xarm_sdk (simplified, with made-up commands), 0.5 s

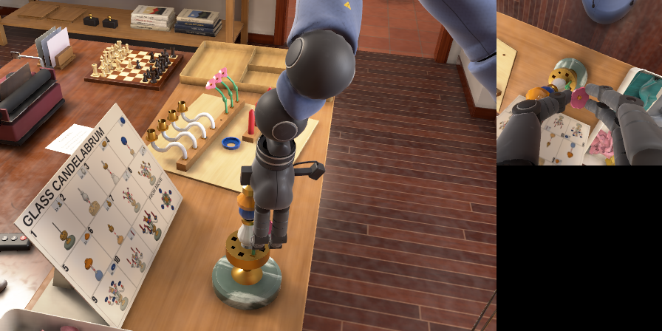R 616 -347 232, -3 -17 -99, 36 92 -17, 19, tips 0 -22 176, 15 20 178, -15 20 178. Base. Camera 961 223 861, -38 -71 -59, -89 46 3
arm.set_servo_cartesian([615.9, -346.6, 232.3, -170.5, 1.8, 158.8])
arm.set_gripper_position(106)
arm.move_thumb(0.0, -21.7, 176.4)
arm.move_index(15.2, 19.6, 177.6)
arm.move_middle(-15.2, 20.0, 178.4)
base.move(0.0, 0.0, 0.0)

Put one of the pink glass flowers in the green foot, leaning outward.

arm.set_servo_cartesian([615.9, -346.5, 232.0, -170.5, 1.7, 158.3])
arm.set_gripper_position(151)
arm.move_thumb(0.0, -25.3, 176.7)
arm.move_index(15.2, 24.4, 177.9)
arm.move_middle(-15.2, 25.0, 178.8)
base.move(0.1, 0.1, 0.0)
